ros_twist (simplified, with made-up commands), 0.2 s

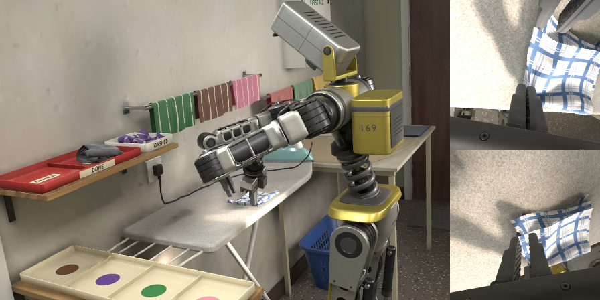R 464 24 929, -20 -25 -95, 1 -97 25, 13. L 372 26 905, 24 -27 -93, 1 -96 29, 2. Base. Camera -519 1483 1513, 55 -80 -24, -84 -54 -10

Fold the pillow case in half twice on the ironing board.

right_twist: {linear: {x: -0.014, y: -0.121, z: 0.027}, angular: {x: 0.31, y: 0.02, z: 0.00}}
right_gripper: {position: 0.010}
left_twist: {linear: {x: 0.000, y: 0.002, z: -0.001}, angular: {x: 0.00, y: 0.00, z: 0.00}}
left_gripper: {position: 0.000}
cmd_vel: {linear: {x: 0.000, y: 0.000}, angular: {z: 0.00}}
